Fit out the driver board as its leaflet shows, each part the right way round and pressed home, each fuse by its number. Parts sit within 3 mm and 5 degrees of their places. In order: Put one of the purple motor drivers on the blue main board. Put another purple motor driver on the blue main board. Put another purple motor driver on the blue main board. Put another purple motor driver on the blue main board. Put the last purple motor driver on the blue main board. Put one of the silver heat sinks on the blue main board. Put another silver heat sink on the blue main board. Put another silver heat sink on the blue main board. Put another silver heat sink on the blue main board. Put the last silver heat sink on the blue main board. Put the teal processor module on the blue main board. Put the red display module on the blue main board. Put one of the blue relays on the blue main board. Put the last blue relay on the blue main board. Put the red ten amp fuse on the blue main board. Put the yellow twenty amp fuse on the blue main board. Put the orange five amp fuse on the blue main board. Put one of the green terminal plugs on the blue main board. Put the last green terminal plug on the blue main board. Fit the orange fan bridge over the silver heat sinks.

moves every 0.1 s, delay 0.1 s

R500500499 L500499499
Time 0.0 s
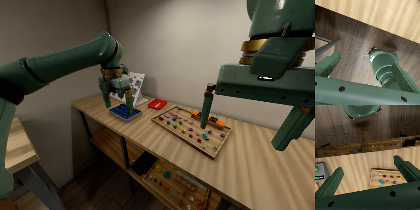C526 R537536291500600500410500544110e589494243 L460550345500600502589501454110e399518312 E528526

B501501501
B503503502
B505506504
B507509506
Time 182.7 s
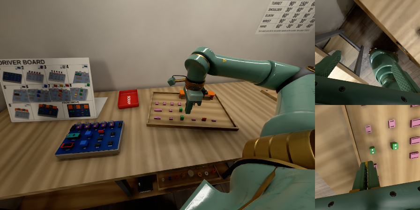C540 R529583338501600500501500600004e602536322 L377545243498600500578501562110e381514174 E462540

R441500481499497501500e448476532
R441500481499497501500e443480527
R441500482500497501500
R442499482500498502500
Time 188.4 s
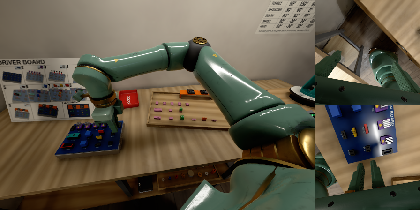C540 R464582317500600500490500599015e538521340 L377545243498600500578501562110e381514174 E462540

R559500515500503499500
R560499515500502499500
R559499515499502499500
R558500516499503499500
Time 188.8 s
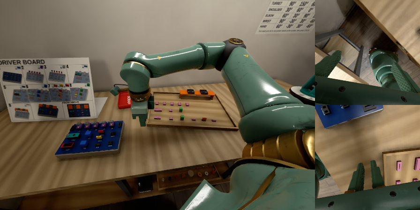C540 R487582323499600500493500600015e558522340 L377545243498600500578501562110e381514174 E462540

R559500516500503499500
R559500515
R558500515500502499500
R558500515500503499500
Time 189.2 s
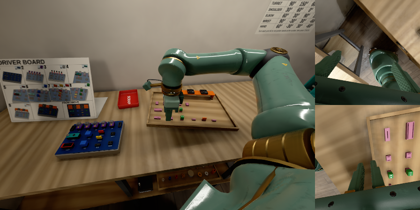C540 R512582330499600500497500600015e586527332 L377545243498600500578501562110e381514174 E462540

R559501515500503498500
R559502515500502498500
R555507514500502499500
R550515514500502499500
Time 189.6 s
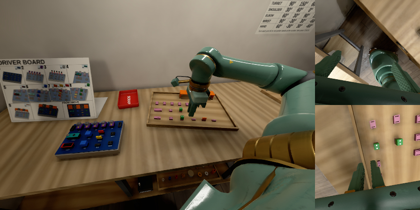C540 R537582337499600499500501600015e607539317 L377545243498600500578501562110e381514174 E462540

R540520511500502498500e517520472
R527519507
R515515504
R506509502
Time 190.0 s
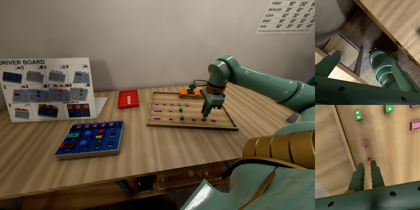C540 R554590341499600499503501600015e616548304 L377545243498600500578501562110e381514174 E462540

R502504500
hold
hold
hold
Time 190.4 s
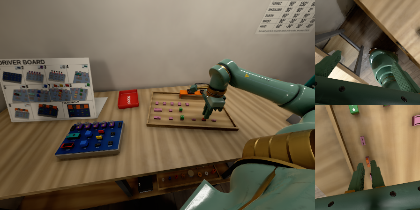C540 R556592342500600499503501600015e617549303 L377545243498600500578501562110e381514174 E462540

R501503500
R502507500
R502509500
R501510500
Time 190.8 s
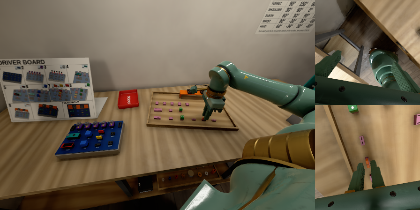C540 R557595342500600499503501600015e617549302 L377545243498600500578501562110e381514174 E462540

R500508499
R500504499
hold
hold
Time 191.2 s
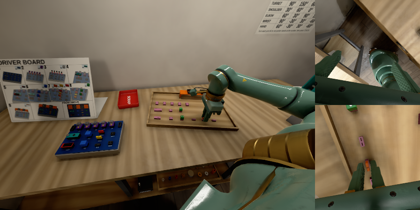C540 R557597342500600499503501600015e617549301 L377545243498600500578501562110e381514174 E462540

R500500500501500500485
hold
hold
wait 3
R501496500
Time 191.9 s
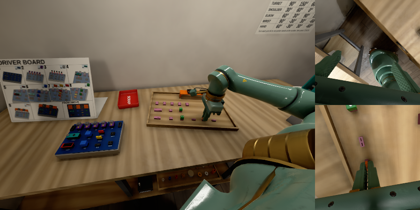C540 R557598342500600500503500600004e617549301 L377545243498600500578501562110e381514174 E462540

R501493500
R501488499
R500483499
R500485500
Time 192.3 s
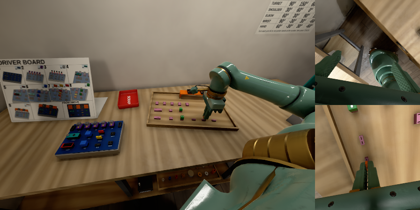C540 R557593342500600500503500600004e617548302 L377545243498600500578501562110e381514174 E462540

R500491500
R500496500
hold
hold
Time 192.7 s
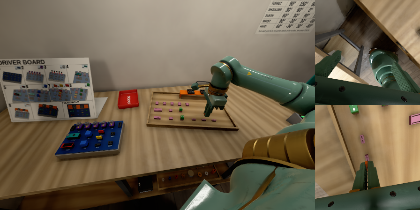C540 R557590342500600500503500600004e617548302 L377545243498600500578501562110e381514174 E462540

R501496499
R499492499
R493486498e495499508
R486482495
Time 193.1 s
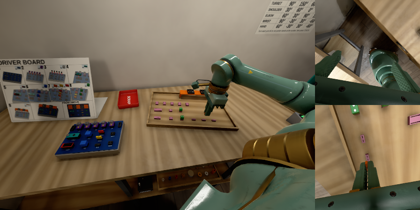C540 R556588341500600500503500600004e617547302 L377545243498600500578501562110e381514174 E462540

R473486491499499500500
R461493486499498500500
R451497484500498501500
R445499482500498501500
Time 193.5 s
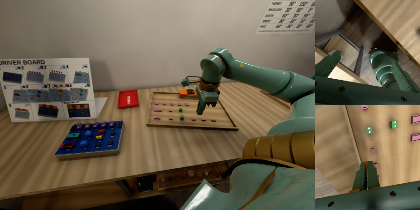C540 R543583337501600500501500600004e611543312 L377545243498600500578501562110e381514174 E462540

R442500481500498501500
R442501482500498502500
R441500481499497502500e445475532
R441500480e440477529
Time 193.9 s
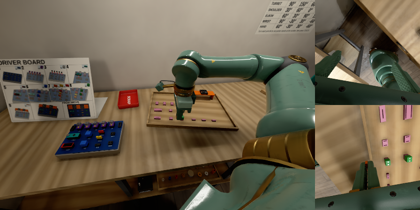C540 R517583329501600500498500600004e593530328 L377545243498600500578501562110e381514174 E462540

R441500480500498501500e437481524
R441500480500497502500
R442499480499497502500
R442499480499498501500
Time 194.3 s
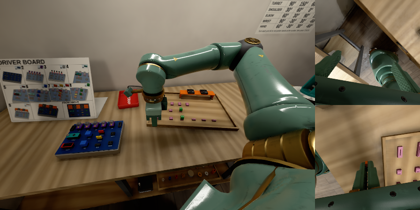C540 R492583321501600500494500600004e565521339 L377545243498600500578501562110e381514174 E462540

R441499480500498501500
R441499480500498502500
R442500481500498502500
R443501481500497501500
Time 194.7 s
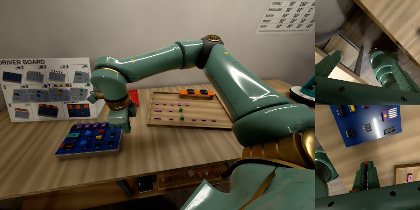C540 R467583312501600500491500600004e537520339 L377545243498600500578501562110e381514174 E462540

R447503483
R454507486500498501500
R467511490
R480512494500499502500
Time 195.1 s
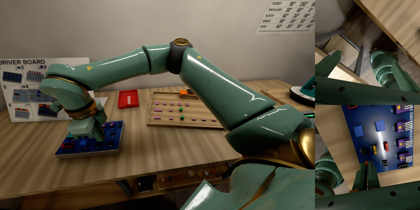C540 R445585305502600499487501599004e514521332 L377545243498600500578501562110e381514174 E462540

R490509498
R497504499
R500501500
hold
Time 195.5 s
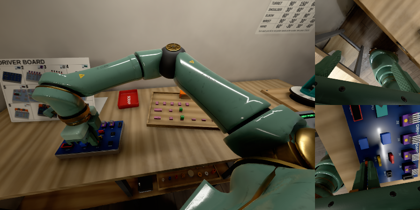C540 R441588304500600500487500599004e509523330 L377545243498600500578501562110e381514174 E462540

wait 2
R500501499
R501502499
R501504500
R501505500
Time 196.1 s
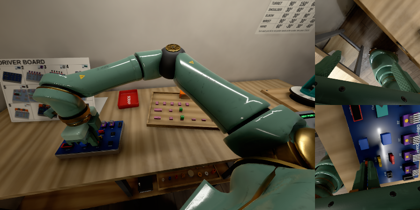C540 R441589304500600499487501599004e509524330 L377545243498600500578501562110e381514174 E462540

R500505500
R500504500
R500504500
hold
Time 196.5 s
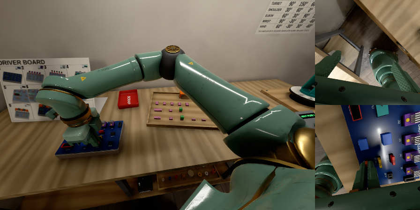C540 R441590304500600499487501599004e509525331 L377545243498600500578501562110e381514174 E462540

hold
R500506500
R500508500
R500508500
R500508500
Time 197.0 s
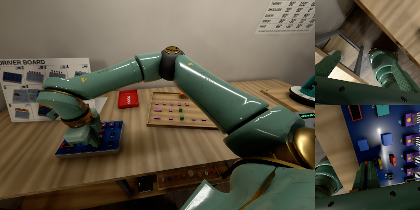C540 R441591304500600499487501599004e509525331 L377545243498600500578501562110e381514174 E462540

hold
R500507500
R500504500
R501501500
R501500500
R500499500
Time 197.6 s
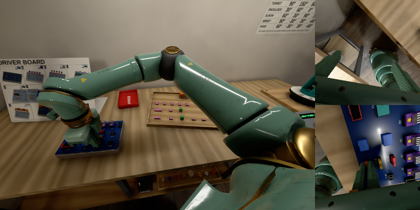C540 R441591304500600499487501599004e509525331 L377545243498600500578501562110e381514174 E462540

R500500500
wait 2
R500501500500500500514
R500501500500500500507
hold
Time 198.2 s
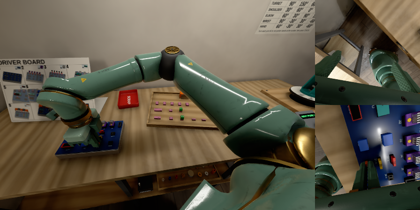C540 R441591304500600499487501599015e509525331 L377545243498600500578501562110e381514174 E462540

hold
R501499500
hold
hold
hold
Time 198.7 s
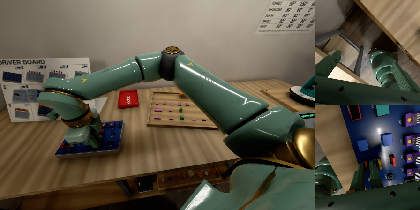C540 R441591304500600499487501599011e509525331 L377545243498600500578501562110e381514174 E462540

R500497499
R501494500
R504488501
R509480503
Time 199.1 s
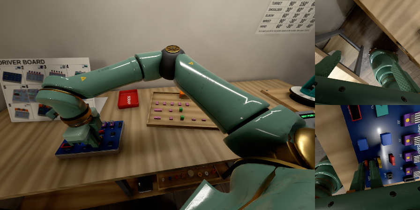C540 R442589304500600499487501599011e509525331 L377545243498600500578501562110e381514174 E462540

R520480508500501500500
R533488515500502500500
R544495520500503500513
R552499523500503499500
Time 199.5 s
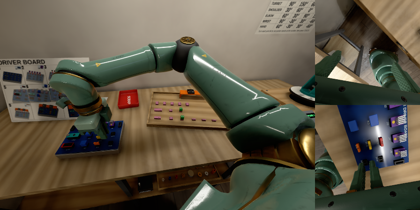C540 R452583309500600500489500599012e519520334 L377545243498600500578501562110e381514174 E462540

R556500525500503499500
R558500525500503499500
R558500524500503499500
R558500524500503499500
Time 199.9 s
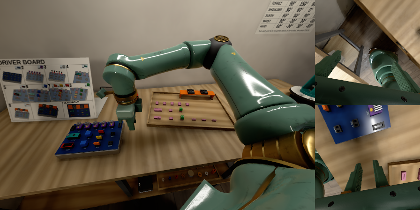C540 R477583320499600500494500600024e544520340 L377545243498600500578501562110e381514174 E462540

R558499525500503499500
R558499525500503499500
R558500525500503499500
R557501525500503499500
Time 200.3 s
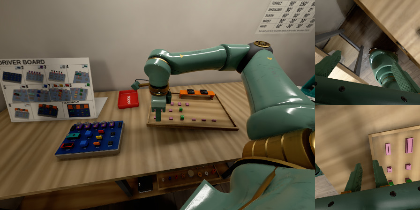C540 R502582331499600500498500600024e572523338 L377545243498600500578501562110e381514174 E462540

R554505523500503499500
R549513521
R539518517500502498500
R526518511
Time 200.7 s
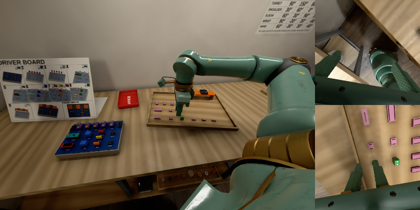C540 R524586341499600499502501600024e595531328 L377545243498600500578501562110e381514174 E462540

R515515506
R506509503
R502504501
hold
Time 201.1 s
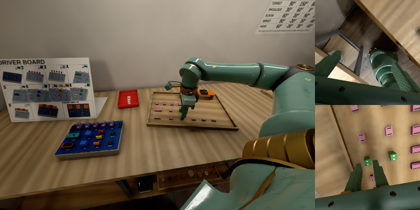C540 R529592344500600499503501600024e600535324 L377545243498600500578501562110e381514174 E462540

hold
hold
R500503500
R499507499
R499510499
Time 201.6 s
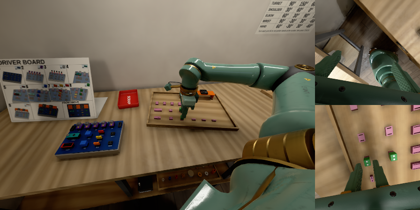C540 R529592344500600499503501600024e600535324 L377545243498600500578501562110e381514174 E462540

R500511500
R501509500
R500505499
hold
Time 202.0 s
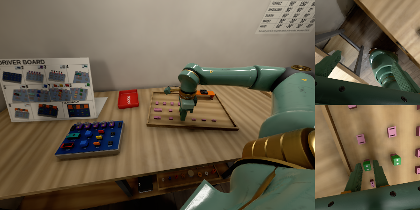C540 R529597344501600499503501600024e599536324 L377545243498600500578501562110e381514174 E462540

hold
R501499500500500501476
hold
hold
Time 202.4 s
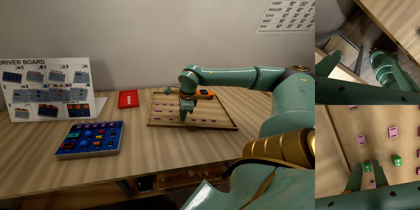C540 R529597343500600499503501600013e600536324 L377545243498600500578501562110e381514174 E462540

hold
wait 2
R500497500
R500493500
R500486499
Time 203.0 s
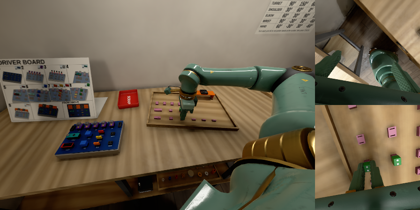C540 R529596344500600499503501600013e600536324 L377545243498600500578501562110e381514174 E462540

R500482499
R500485500
R500491500
hold
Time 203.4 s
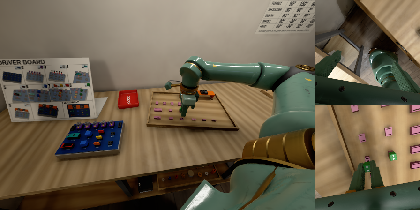C540 R529590344500600499503501600013e600535324 L377545243498600500578501562110e381514174 E462540

hold
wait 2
R500496500
R499492499
R494486497
